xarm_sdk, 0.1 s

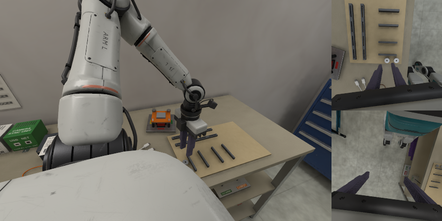R 369 -104 1206, 0 0 -100, 0 100 0, 128. L 311 422 954, 0 0 -100, 14 -99 0, 33. Base. Head 70 33. Camera 99 84 1394, 29 79 -54, 94 -34 0
right.set_servo_cartesian([369.4, -104.0, 1206.3, 179.9, 0.2, 180.0])
right.set_gripper_position(850)
left.set_servo_cartesian([310.8, 422.5, 954.1, 180.0, 0.2, 8.3])
left.set_gripper_position(219)
base.move(0.0, 0.0, 0.0)
head.move(69.9, 32.9)

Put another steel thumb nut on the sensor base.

right.set_servo_cartesian([371.2, -103.9, 1205.5, 179.9, 0.1, 179.9])
left.set_servo_cartesian([309.2, 420.9, 922.1, 180.0, 0.2, 8.3])
base.move(0.2, 0.0, 0.0)
